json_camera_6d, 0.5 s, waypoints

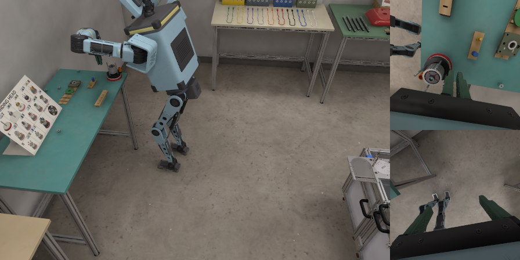R -405 -746 2386, 2 73 69, 34 -65 68, 110. L -680 -480 2154, 2 72 69, -99 -10 13, 8. Base. Camera 2107, -2 -72 -70
{"right": {"position": [-0.405, -0.746, 2.386], "rotation": [-0.940, -0.222, 0.258, 0.340, -0.649, 0.680], "gripper": 0.110}, "left": {"position": [-0.680, -0.480, 2.154], "rotation": [-0.164, 0.683, -0.711, -0.986, -0.101, 0.130], "gripper": 0.008}, "base": [0.000, 0.000, 0.000]}

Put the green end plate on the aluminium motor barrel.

{"right": {"position": [-0.405, -0.746, 2.386], "rotation": [-0.940, -0.222, 0.259, 0.340, -0.649, 0.680], "gripper": 0.110}, "left": {"position": [-0.776, -0.401, 2.127], "rotation": [-0.145, 0.686, -0.713, -0.989, -0.089, 0.116], "gripper": 0.068}, "base": [0.000, 0.000, 0.000]}
